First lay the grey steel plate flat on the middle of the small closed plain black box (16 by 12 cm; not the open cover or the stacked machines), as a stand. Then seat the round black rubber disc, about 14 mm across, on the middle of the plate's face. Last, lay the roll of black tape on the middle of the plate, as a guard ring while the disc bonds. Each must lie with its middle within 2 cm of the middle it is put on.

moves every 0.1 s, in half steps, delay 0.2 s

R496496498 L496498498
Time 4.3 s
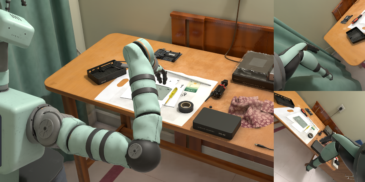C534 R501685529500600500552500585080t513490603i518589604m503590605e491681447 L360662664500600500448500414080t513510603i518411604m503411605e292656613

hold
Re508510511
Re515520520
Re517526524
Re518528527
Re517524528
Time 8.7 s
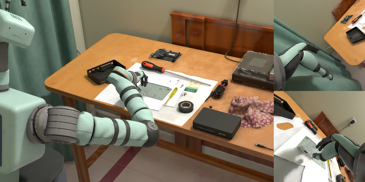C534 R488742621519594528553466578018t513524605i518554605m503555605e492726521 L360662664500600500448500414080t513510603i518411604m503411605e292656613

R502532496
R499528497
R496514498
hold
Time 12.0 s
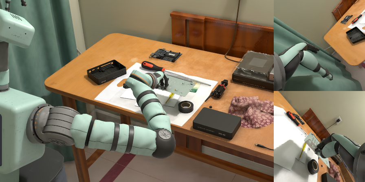C534 R510729596529590531550458576000t512537603i517544605m502543605e503713493 L360662664500600500448500415080t513510603i518411604m503411605e292656613

R565496425
R565496425
R565496425500502500500
R565498425
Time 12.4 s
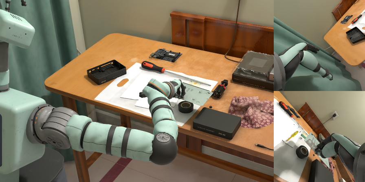C534 R527729578529590531550458576000t512537603i517544605m502543605e503701473 L360662663500600500448500415080t513510603i518411604m503411605e292656613

R565498425499502497500
R557512432e484462470
R548534443e490498480
R533544458500502500500
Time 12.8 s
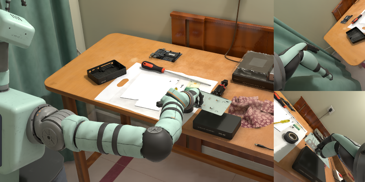C534 R541729562530590531550457575000t512537603i517544605m502543605e499685461 L360662663500600500448500415080t513510603i518411604m503411605e292656613

R516538477
R503522488
hold
hold
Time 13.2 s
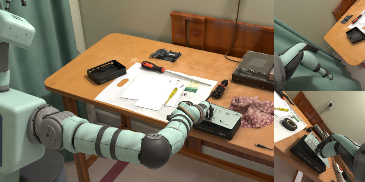C534 R548739554530590531551458575000t512537603i517544605m502543605e498688457 L361662663500600500448500414080t513510603i518411604m503411605e292656613

R496496500 L496498500
R496496498
hold
hold
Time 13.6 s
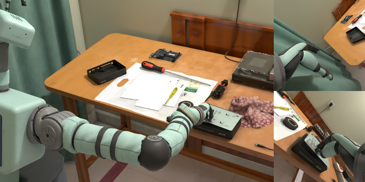C534 R548739554530590531551458575000t512537603i517544605m502543605e498689457 L361662664500600500448500414080t513510603i518411604m503411605e292656613

hold
hold
Rt507527484i498478487
hold
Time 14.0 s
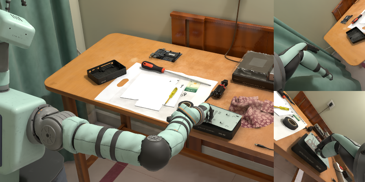C534 R548739554530590531551458575000t512537603i517544605m502543605e498689457 L361662664500600500448500414080t513510603i518411604m503411605e292656613

hold
hold
R496496498
R497500501500496500500
R497504501500494500500
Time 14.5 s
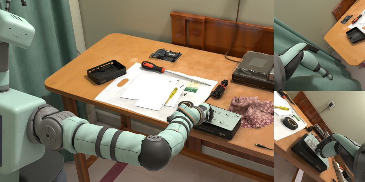C534 R548739554530590531551458575000t512537603i518543605m502543605e498689457 L361662664500600500448500414080t513510603i518411604m503411605e292656613

R497504501501494498500
R496504500501494498500
R496506498
R496506498
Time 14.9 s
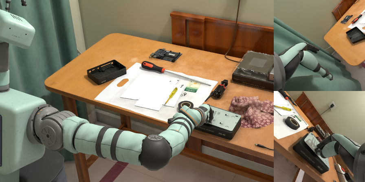C534 R548741555529590532548458577000t512537603i518543605m502543605e498689457 L361662664500600500448500414080t513510603i518411604m503411605e292656613

R496506498
R496506498
R496494498
hold
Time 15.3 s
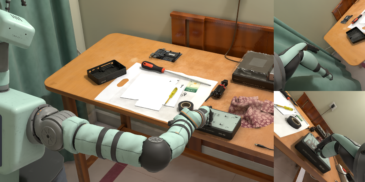C534 R548743555529590532547457577000t512537603i518543605m502543605e498691457 L360662663500600500448500414080t513510603i518411604m503411605e292656613

hold
hold
hold
hold
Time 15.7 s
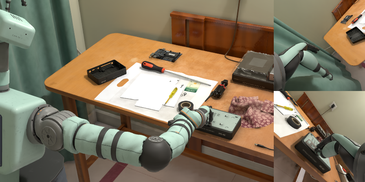C534 R548743555529590532547458577000t512537603i518543605m502543605e498691457 L361662664500600500448500414080t513510603i518411604m503411605e292656613

Rt504514494i499488495m501494497
Rt500501500i500499500m500499500
Rt500499500i499501500m500501500
Rt500499500i498502500m500502500
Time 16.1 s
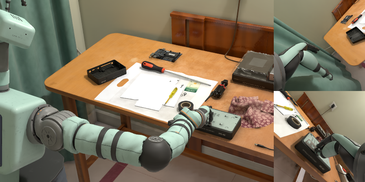C534 R548743555529590532547458577000t512537603i519543605m502543605e498691457 L361662664500600500448500414080t513510603i518411604m503411605e292656613

Rt501499499i499502499m500502499
Rt501498499i500502499m500503499
Rt501494500i500506500m500507500
Rt501492501m500507500
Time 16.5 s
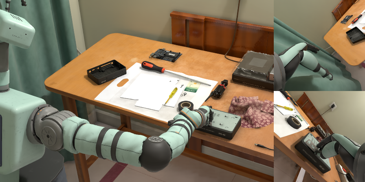C534 R548743555529590532547458577000t511534604i518546605m502546605e498691457 L361662664500600500448500414080t513510603i518411604m503411605e292656613

Rt501494501m501504500
Ri499501500
Rm501499500
hold
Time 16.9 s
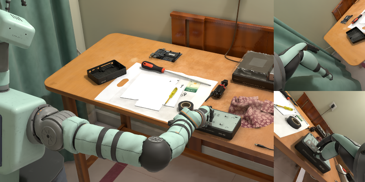C534 R548743555529590532547458577012t513527604i518552605m503553605e498691457 L361662664500600500448500414080t513510603i518411604m503411605e292656613

hold
hold
hold
R495494497
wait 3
R496482498t500495500i500505500m500505500
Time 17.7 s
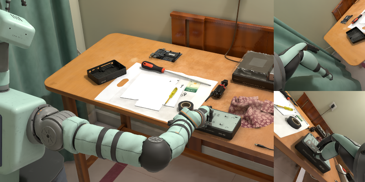C534 R548743555529590532547458577012t513527604i517551605m503552605e498691457 L361662664500600500448500414080t513510603i518411604m503411605e292656613

R496466498t500496500i500504500m500504500
R497452496t500491500i500509500m500509500
R497444496t500497500i500503500m500503500
R496450498t500493500i500507500m500507500
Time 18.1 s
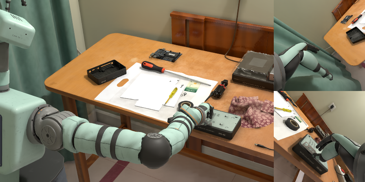C534 R548740555528590532547457577018t513524604i517554605m503555605e498688457 L361662664500600500448500414080t513510603i518411604m503411605e292656613

R496464500t500490500i500510500m500510500
R496478498t500485500i500516500m500515500
Rt500487500i500513500m500513500
hold
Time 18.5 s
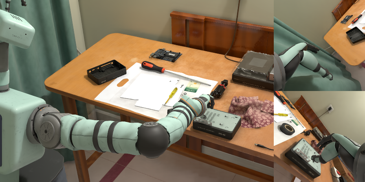C534 R548730555528590532547458577038t513514604i517565605m503565605e497679458 L360662664500600500448500414080t513510603i518411604m503411605e292656613

hold
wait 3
Rt500498500i500502500m500495499
Rt500494501i498507501m500479492
Rt500490500i496511499m501467477
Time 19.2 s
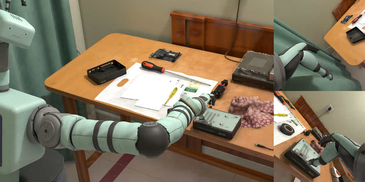C534 R548730555529590532547457577059t513503604i517575605m503576605e497678458 L361662664500600500448500414080t513510603i518411604m503411605e292656613

Rt500489499i496510498m502469464
Rt500492499i497506498m502481470
Rt500495499
Rm500498494
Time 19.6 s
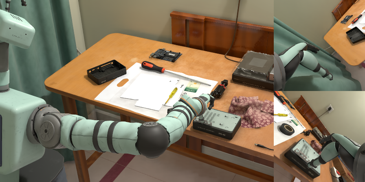C534 R548730555529590532547457577057t513494604i514585605m504543583e497678458 L361662664500600500448500414080t513510603i518411604m503411605e292656613

Rm500499495
Rm500500496
R496494500t500503501i500493501
R497498512498504504500t500508501i500487495
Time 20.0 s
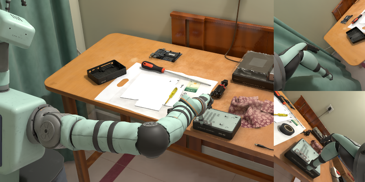C534 R548730555529590532547457577060t513489603i513589604m505536565e497678458 L361662664500600500448500414080t513510603i518411604m503411605e292656613

R500498518497510505500t500510498i500484489
R505496522497514505500t500512492i500488487
R507496526497516505500t500512487i500490491
R505498531497516507500t500510489i501490497
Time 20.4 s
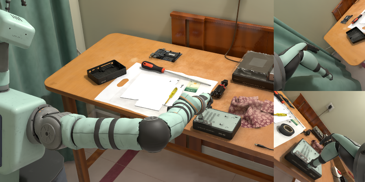C534 R548731557527591531550459577050t513494604i513577603m505537563e498676462 L361662663500600500448500414080t513510603i518411604m503411605e292656613

R503504539496518509500t500511492i501490499
R507504550495522511500t501510497i501495500
R509504555494524513500t501508499i501495500
R509504555494526513500t501504500
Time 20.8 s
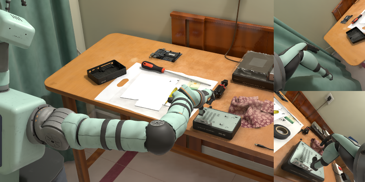C534 R551732565526594524563465569026t513511592i514562592m505537563e502686468 L361662663500600500448500415080t513510603i518411604m503411605e292656613

R508504553495526511500t500501500
R508504553495526511500t500501500i500499500
R510510549495526511500t501503500
R510514545495526511500t500501500i500499500
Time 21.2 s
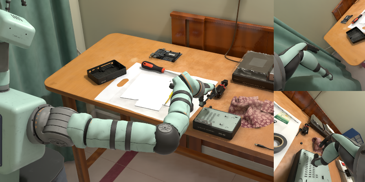C534 R553734575520597516576474559016t514518591i515558592m505537563e506700484 L361662664500600500448500414080t513510603i518411604m503411605e292656613

R509520537495526511500t500504499i500495499m500500499
R507526532495526511500t500501500i500499500
R505530527495526511500t500502500i500501500
R505536522495528511500m500500501
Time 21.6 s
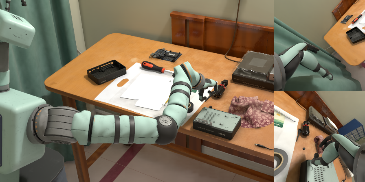C534 R555737586513599509588484544014t514520591i515557592m505536563e505705502 L361662664500600500448500414080t513510603i518411604m503411605e292656613

R504538515495526511500
R502538510496522509500
R500530504497516505500
R499518502498512504500
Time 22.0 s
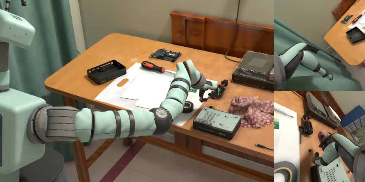C534 R556745592504600503596495527012t514522591i515557592m505536562e501708516 L360662664500600500448500414080t513510603i518411604m503411605e292656613

R498508499
hold
hold
hold
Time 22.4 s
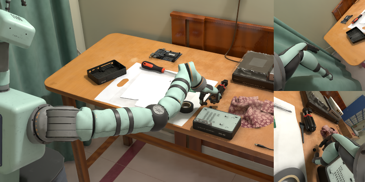C534 R557751593500600500599500516012t514522591i515557592m505536563e499709522 L360662664500600500448500414080t513510603i518411604m503411605e292656613

R500502500
R505508504
R502506505
R499504502
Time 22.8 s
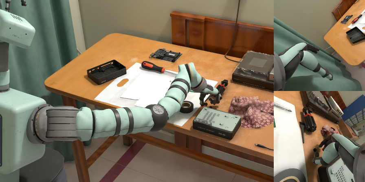C534 R557752593500600500599500516012t514522591i515557592m505536563e499709522 L360662664500600500448500414080t513510603i518411604m503411605e292656613

R496504498
R496504498
hold
hold
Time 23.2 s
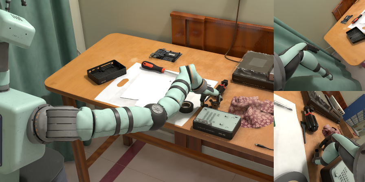C534 R558754594500600500599500516012t514522591i515557592m505536563e498710524 L360662664500600500448500415080t513510603i518411604m503411605e292656613

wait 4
R496498498
R496500498498502499500
R496500498
R496498498500500500500
hold
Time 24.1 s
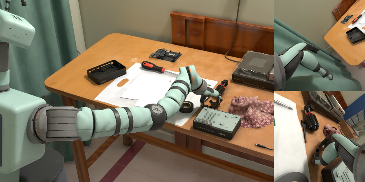C534 R558755594500600500599500515012t514522591i515557592m505536563e498710524 L360662664500600500448500414080t513510603i518411604m503411605e292656613

R497496496
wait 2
Rt501505500i500496500
Ri500495500
hold
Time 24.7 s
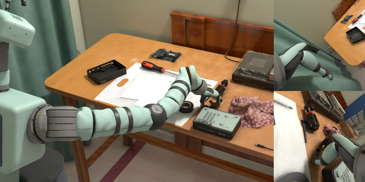C534 R558756594500600500599500515012t514522591i515557591m505536563e498710524 L360662664500600500448500414080t513510603i518411604m503411605e292656613

Ri501495500
Rt500501500i501495500
Rt500501500
Rt499502500i500495501
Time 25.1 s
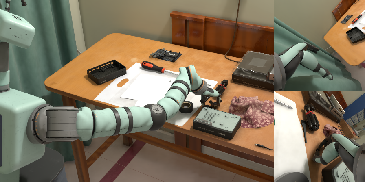C534 R558756594500600500599500515004t515527591i515551591m505536563e498710524 L360662664500600500448500414080t513510603i518411604m503411605e292656613

Rt500499500i500499500
R496498498t500501498i500498498m500500498
Rt501502498i501498498m500500497
Rt501504498i501496498
